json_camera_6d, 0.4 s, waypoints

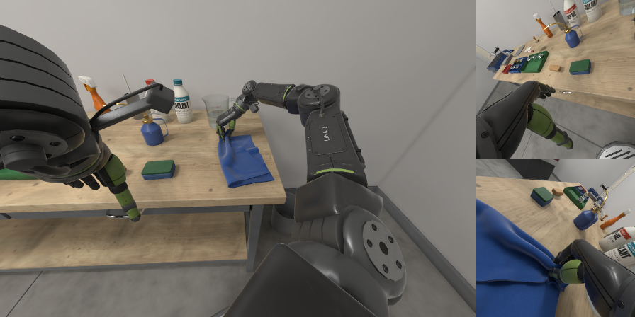R -53 -89 707, -5 78 63, -98 9 -19, 0, tips 15 41 125, 22 55 127, 2 52 126, -12 47 121, -28 49 110. L -210 64 285, 0 78 63, 73 43 -53, 96, tips 15 12 123, 21 -106 124, 4 -106 125, -13 -107 122, -28 -104 102. Head -47 39. Camera 395, 0 -78 -63
{"right": {"position": [-0.053, -0.089, 0.707], "rotation": [0.204, 0.622, -0.756, -0.978, 0.087, -0.192], "gripper": 0.000, "thumb": [0.015, 0.041, 0.125], "index": [0.022, 0.055, 0.127], "middle": [0.002, 0.052, 0.126], "ring": [-0.012, 0.047, 0.121], "little": [-0.028, 0.049, 0.110]}, "left": {"position": [-0.210, 0.064, 0.285], "rotation": [0.680, -0.459, 0.571, 0.733, 0.426, -0.530], "gripper": 0.096, "thumb": [0.015, 0.012, 0.123], "index": [0.021, -0.106, 0.124], "middle": [0.004, -0.106, 0.125], "ring": [-0.013, -0.107, 0.122], "little": [-0.028, -0.104, 0.102]}, "head": [-0.823, 0.678]}

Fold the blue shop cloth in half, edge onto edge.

{"right": {"position": [-0.050, -0.085, 0.711], "rotation": [0.204, 0.619, -0.759, -0.978, 0.093, -0.187], "gripper": 0.019, "thumb": [0.021, 0.015, 0.127], "index": [0.021, 0.064, 0.128], "middle": [0.004, 0.057, 0.125], "ring": [-0.012, 0.057, 0.121], "little": [-0.028, 0.049, 0.110]}, "left": {"position": [-0.209, 0.064, 0.285], "rotation": [0.680, -0.460, 0.571, 0.733, 0.427, -0.530], "gripper": 0.096, "thumb": [0.015, 0.012, 0.123], "index": [0.021, -0.106, 0.124], "middle": [0.004, -0.106, 0.125], "ring": [-0.013, -0.107, 0.122], "little": [-0.028, -0.104, 0.102]}, "head": [-0.822, 0.677]}
